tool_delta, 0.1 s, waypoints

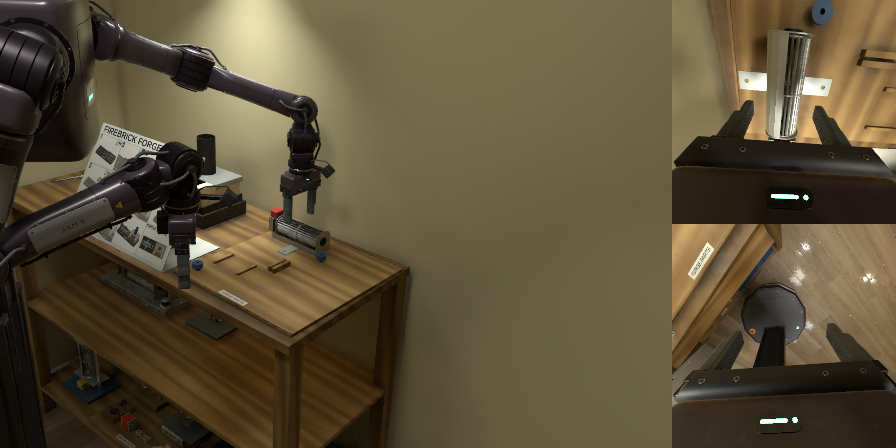R -256 588 1068, 0 100 0, 21 0 -98, 110. L -58 681 1563, 0 100 1, -64 1 -77, 78. Base. Camera 776, 2 41 91, 100 -6 0

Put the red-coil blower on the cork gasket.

R500500500500500500500 L501500548499500499500 B500500500
